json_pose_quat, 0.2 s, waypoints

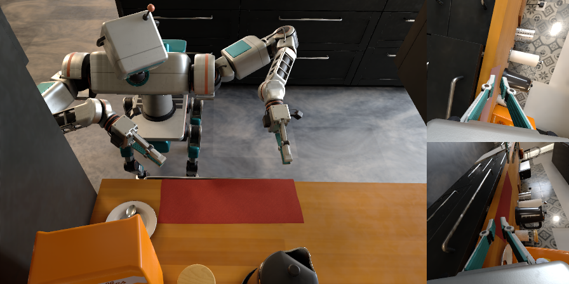R 667 133 954, 48 80 -36, 19 31 93, 16. L 651 556 952, 95 14 -27, 27 3 96, 16. Camera 1275 317 1791, -63 -1 -77, -1 100 0
{"right": {"position": [0.667, 0.133, 0.954], "rotation": [0.151, 0.221, 0.795, 0.544], "gripper": 0.016}, "left": {"position": [0.651, 0.556, 0.952], "rotation": [0.395, 0.523, 0.601, 0.458], "gripper": 0.016}}

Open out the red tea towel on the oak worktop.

{"right": {"position": [0.666, 0.132, 0.959]}, "left": {"position": [0.650, 0.556, 0.956], "rotation": [0.397, 0.522, 0.600, 0.458]}}
